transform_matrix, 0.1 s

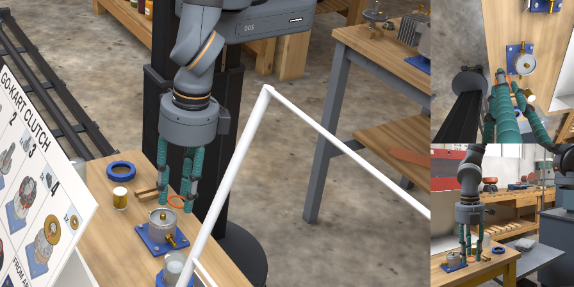R 427 -336 45, 0 -6 -100, 63 -77 5, 42. Camera 1233 -810 772, -70 47 -54, 51 85 8
matrix: 0.776 0.630 0.003 0.427 0.629 -0.775 -0.060 -0.336 -0.036 0.048 -0.998 0.045; gripper: 0.042

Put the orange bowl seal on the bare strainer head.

matrix: 0.776 0.630 0.002 0.428 0.629 -0.775 -0.050 -0.337 -0.030 0.040 -0.999 0.062; gripper: 0.039
